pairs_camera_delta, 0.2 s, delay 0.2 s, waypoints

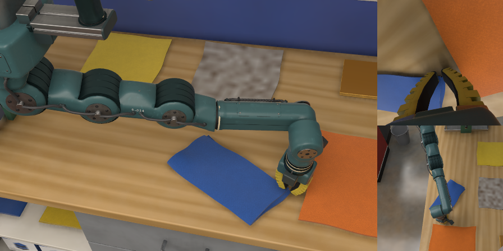R 260 157 1399, 1 53 85, 85 44 -29, 11. Camera 1175, -10 -67 -74

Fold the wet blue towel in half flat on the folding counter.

position x=+0 y=-3 z=-3 rotation rx=-0.1 ry=+0.3 rz=+0.2 grip=-1
